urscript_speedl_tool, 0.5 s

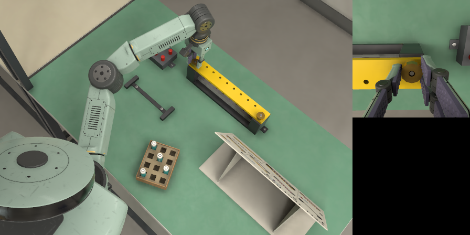R 114 1241 832, 0 100 0, -71 0 70, 27. Base. Camera 1367, 3 90 43, 100 -3 0

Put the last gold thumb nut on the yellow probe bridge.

speedl(in_tool([0.001, 0.000, 0.000, 0.00, 0.00, -0.68]), a=5)
rq_move(166)
set_base([0.000, 0.000, 0.000])
